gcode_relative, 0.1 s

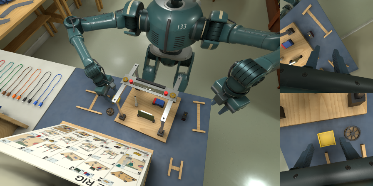R 431 -226 67, 0 26 -97, 100 -2 0, 65. L 450 278 262, 0 0 -100, 73 69 0, 33. Base. Camera 775 105 805, -47 -22 -86, -32 94 -6

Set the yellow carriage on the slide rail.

T1 G91 G1 X0.3 Y0.1 Z-0.9
